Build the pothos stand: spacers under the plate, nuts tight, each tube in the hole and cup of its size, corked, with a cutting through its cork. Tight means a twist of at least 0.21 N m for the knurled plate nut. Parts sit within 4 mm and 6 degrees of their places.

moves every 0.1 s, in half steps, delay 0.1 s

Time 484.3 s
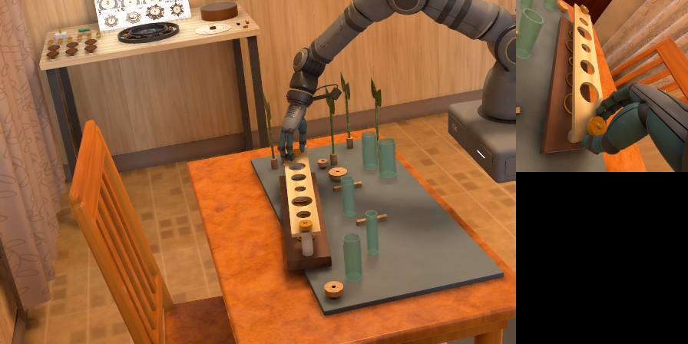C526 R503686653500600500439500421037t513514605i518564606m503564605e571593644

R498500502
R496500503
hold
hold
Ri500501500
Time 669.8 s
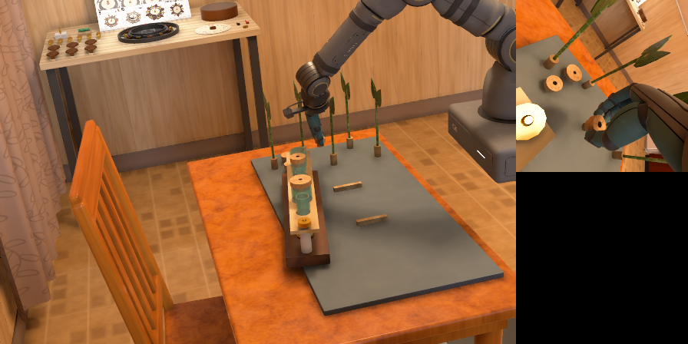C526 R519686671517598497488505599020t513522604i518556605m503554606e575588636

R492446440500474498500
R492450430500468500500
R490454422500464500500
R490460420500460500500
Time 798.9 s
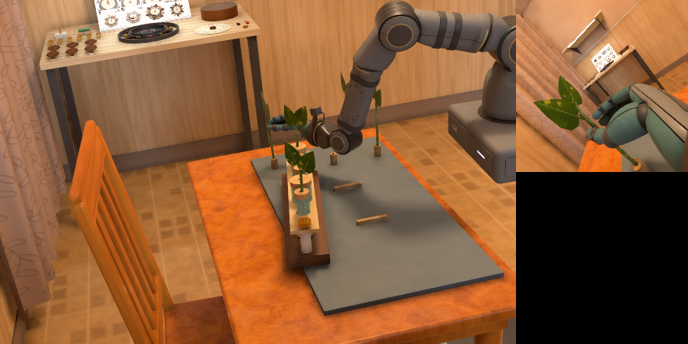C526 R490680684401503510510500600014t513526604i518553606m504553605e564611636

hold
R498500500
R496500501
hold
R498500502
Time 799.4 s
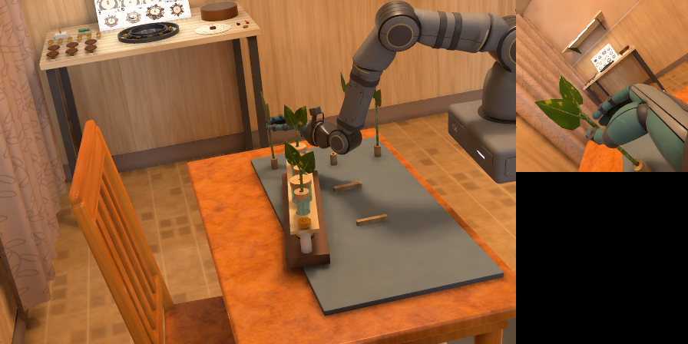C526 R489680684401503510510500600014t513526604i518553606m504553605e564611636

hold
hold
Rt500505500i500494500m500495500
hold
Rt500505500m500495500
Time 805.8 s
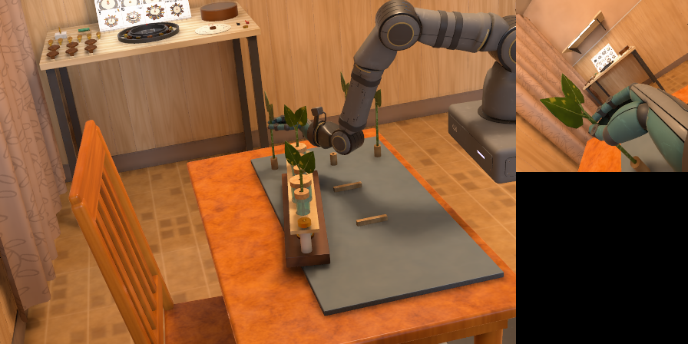C526 R490679683401503510510500600004t513531604i518547605m504548605e564610636

R500494500
R500488500
R500484500t501503499
R502478498
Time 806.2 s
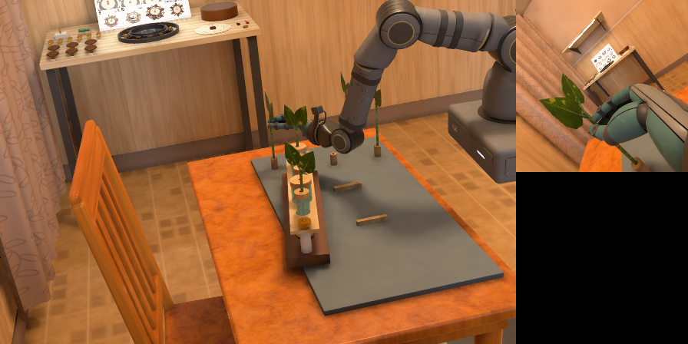C526 R490678683401503510510500600003t513531604i518547605m504548605e564609636

R502474498m500499499
R502472498
R500472500
R500474500
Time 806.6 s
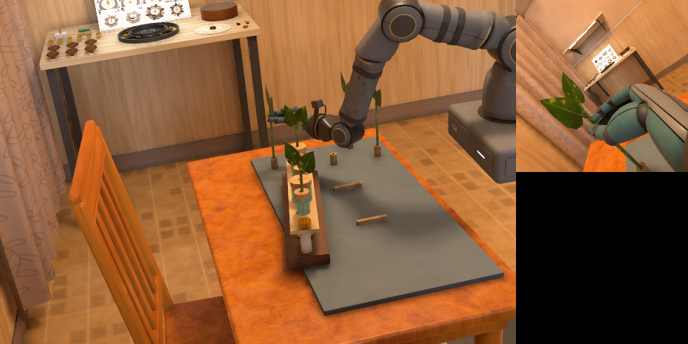C526 R491674683401503510510500600003t513531604i518547605m504548605e565606635

R502476500
R502482500
R500488500
R498494500
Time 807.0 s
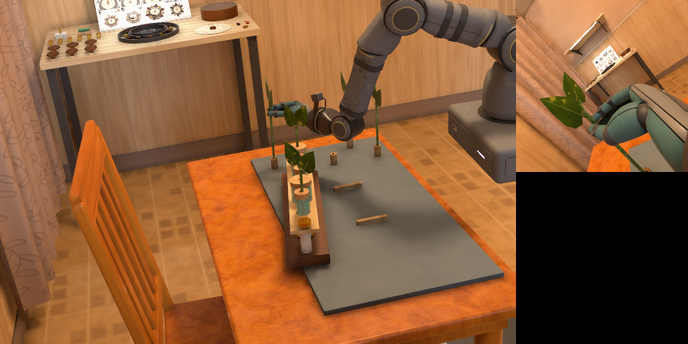C526 R491670683401503510510500600003t513531604i518547605m504548604e567602635

hold
hold
hold
R504494501
R508488500
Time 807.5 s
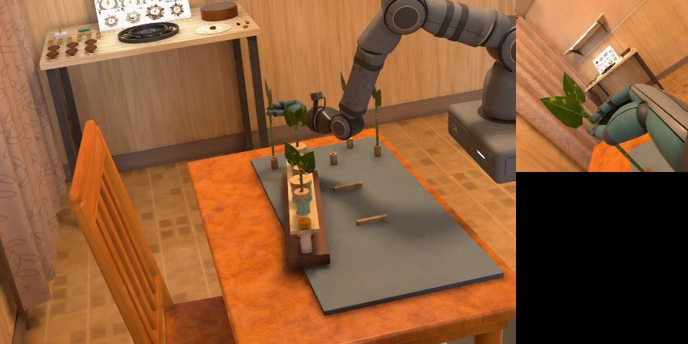C526 R491670682401503510510500600003t513531604i518547605m504548604e567601635

R515476501
R522466498
R533454493
R544448485
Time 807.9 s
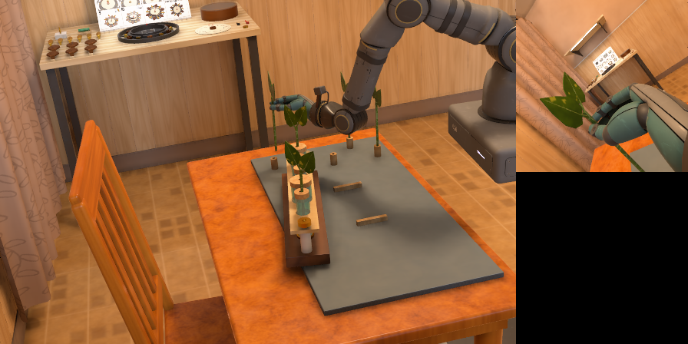C526 R494665682401503510510500600003t513531604i518547605m504548604e568598635

R552446473
R558446464
R563446457
R564448454
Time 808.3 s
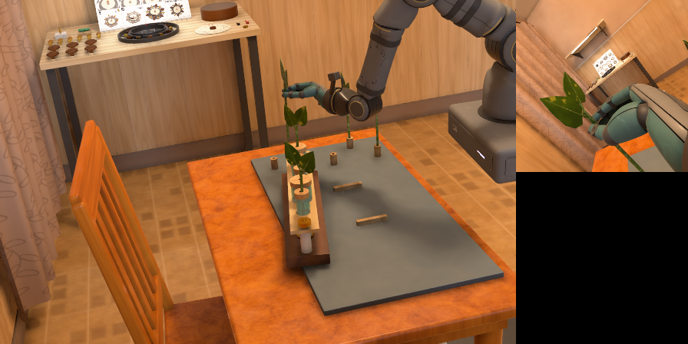C526 R503656678401504510510500600003t513531604i518547605m504548604e575588633

R564450454
R561454451500498502500
R554462446500496500500
R545470440500496500500
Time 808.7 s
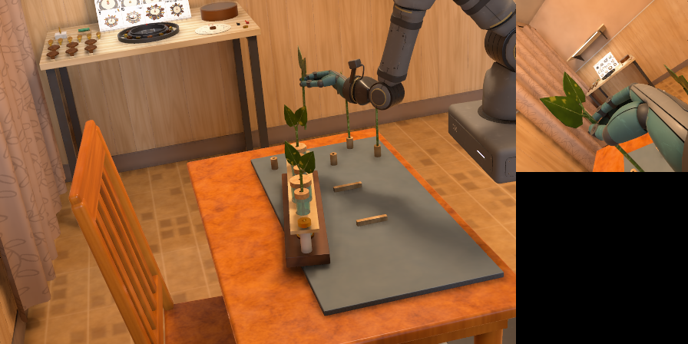C526 R514648669400503509509500600003t513532604i518547605m504548604e585577631

R533480430500494498500
R525486423500492498500
R520492416498490498500
R517496413498488498500
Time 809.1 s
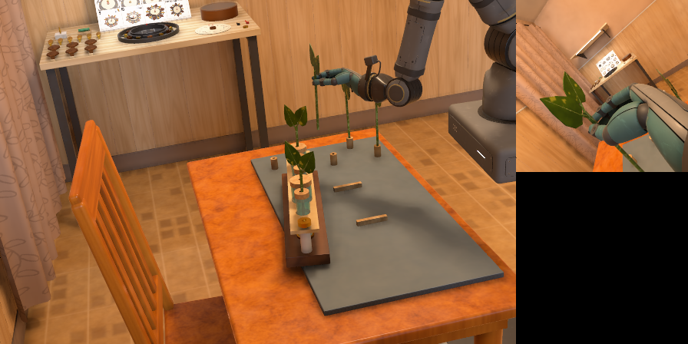C526 R520644657400505505505501600003t513532604i518547605m504548604e593572628

R512496408498488498500
R510494408500488498500t499503499
R508492409500488498500
R506492411500488498500
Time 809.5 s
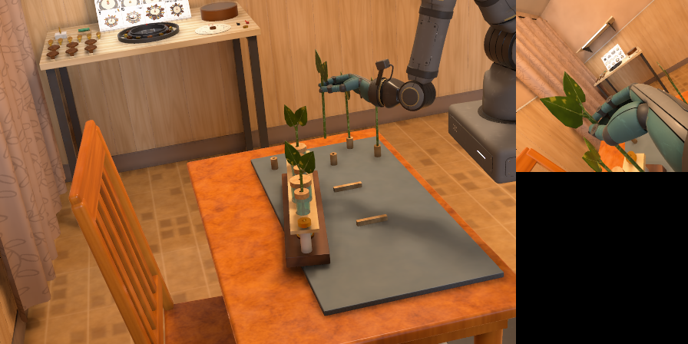C526 R523643641400506498498502600003t513532604i518547605m504548604e597571625

R500494412498490498500
R494494413498492498500
R485496415
R477498419
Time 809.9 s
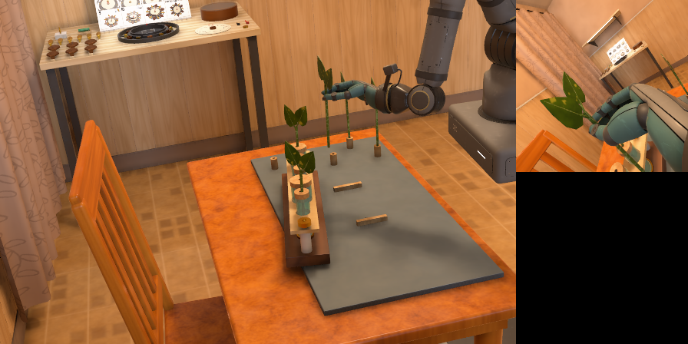C526 R523642625400507493493503600003t512532603i518547605m504548604e599570621

R471498420
R467498421500498500500
R464500426
R464502434
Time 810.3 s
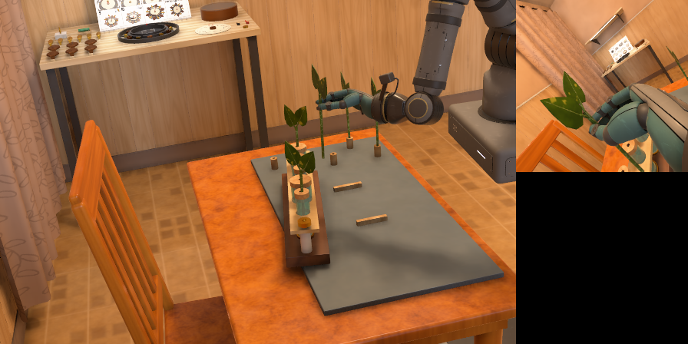C526 R518642611401507492492503600003t512532603i518547605m504548604e596573616

R466502446
R468502455
R468504466
R469506476
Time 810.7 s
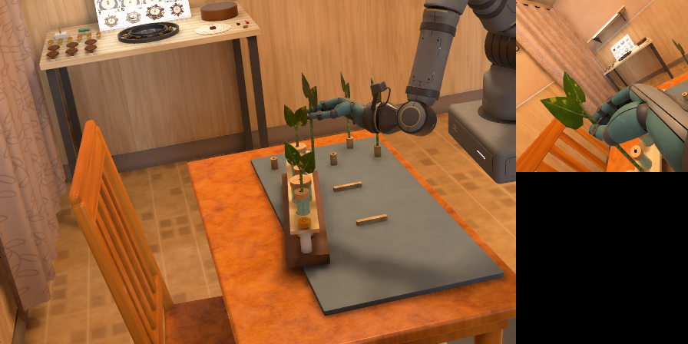C526 R512643601401507492492503600003t512532603i518547605m504548604e592577612

R472508483
R477508486t501503500
R482506491
R487504495
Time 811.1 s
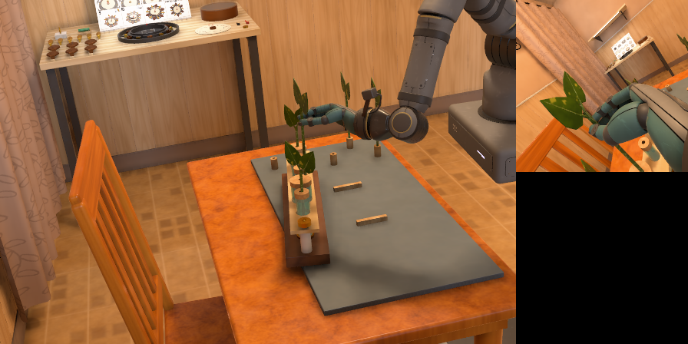C526 R507644597401507492492503600003t512532604i518547605m504548604e590581610

hold
hold
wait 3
R498500502
R499500504t501504499m500498500
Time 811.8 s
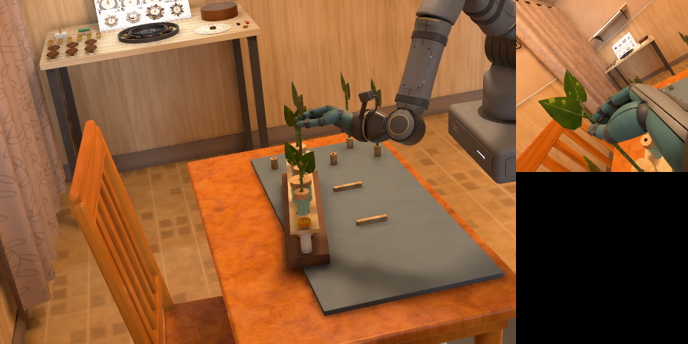C526 R506644597401507491492503600003t513532604i518547605m504548604e589582609

hold
hold
hold
hold
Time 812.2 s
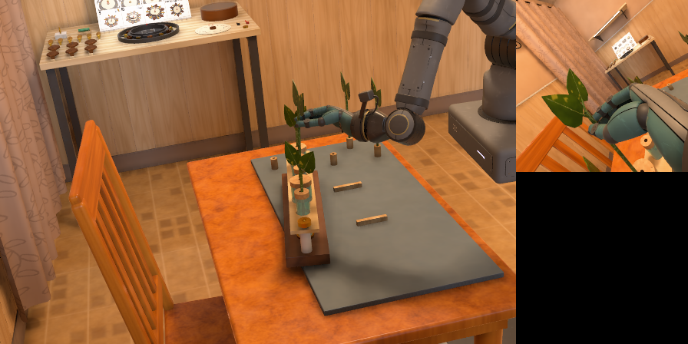C526 R506644597401507491492503600003t513532604i518547605m504547605e589582609

hold
R501500504
R503500505
R504500507
R504500507
R504500507
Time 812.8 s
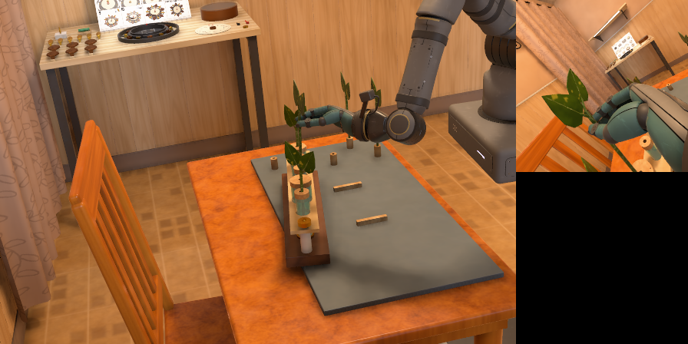C526 R507645598401507491492503600003t513532604i518547605m504547605e589581610

hold
hold
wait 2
R496500501502500498500t500505498
R494500501501500496500
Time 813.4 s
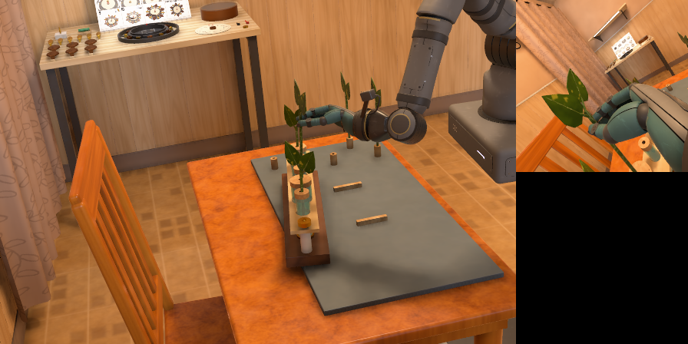C526 R507645598401507491492503600003t513532604i518547605m504547605e589581610

R492500502503500493500
R490498502503500493500
R490498502503500493500
R492500502503500493500
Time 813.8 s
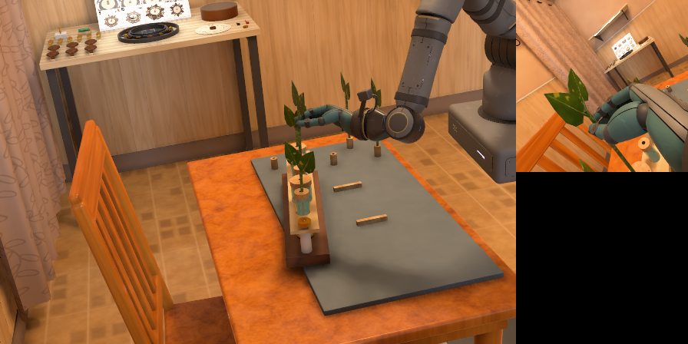C526 R506645598401510492492501600002t513532604i518547605m504547605e589581610

R495500503
hold
hold
hold
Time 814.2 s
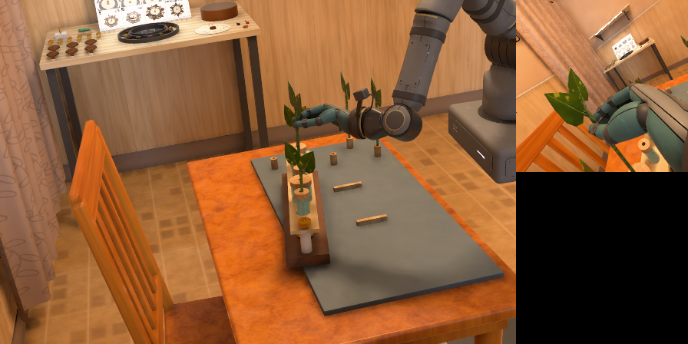C526 R505645599401513492492500600002t513532604i518547605m504547605e589581611

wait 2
R501498504
R499500506
hold
R499502504
R498504502
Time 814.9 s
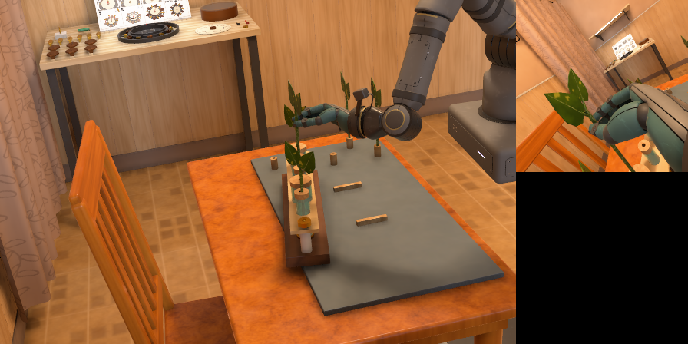C526 R505645599401513492492500600002t513532604i518547605m504547605e589581611

R498504502
R498506502
R498504502
R498504500
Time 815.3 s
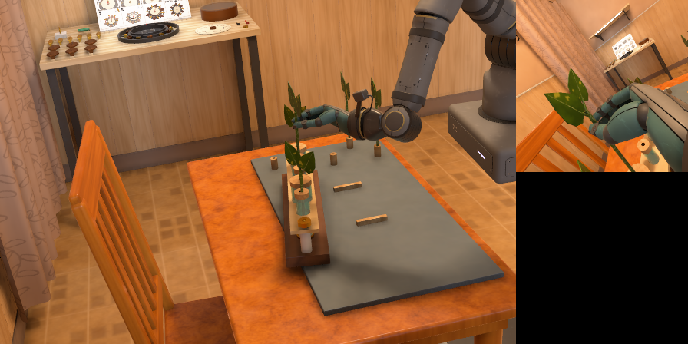C526 R505646599401513492492500600002t513532604i518547605m504547605e589581611

R498504500
hold
R500504502
hold
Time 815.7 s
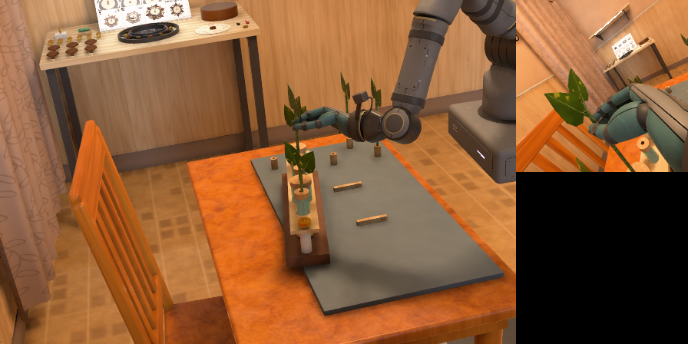C526 R505647599401513492492500600002t513532604i518547605m504547605e588582610

hold
hold
hold
R498502500502500500500t499504499i500497500m500497499
R498506500
